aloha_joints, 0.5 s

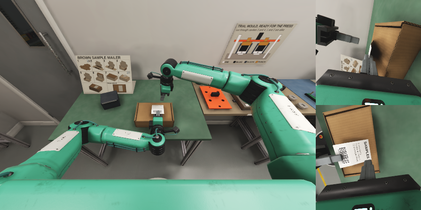R joints 84 23 -86 91 88 -84 -23, 608 -27 147, -1 14 -99, 100 1 -1, 0. L joints 52 20 -95 122 -28 -102 -2, 515 -1 116, 97 -1 -22, -22 0 -97, 0. Torso joints 685. Base. Head 0 48. Camera 135 0 614, 67 0 -75, 0 -100 0
[0.907, 0.345, -1.651, 2.130, -0.480, -1.783, -0.033, 0.00, 1.469, 0.404, -1.505, 1.582, 1.540, -1.474, -0.406, 0.00, 0.685, 0.000, 0.000, 0.000, 0.000, 0.837]

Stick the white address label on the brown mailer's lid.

[0.887, 0.348, -1.686, 2.101, -0.510, -1.769, 0.005, 0.00, 1.398, 0.345, -1.566, 1.535, 1.469, -1.384, -0.390, 0.00, 0.684, 0.000, 0.000, 0.000, 0.001, 0.837]
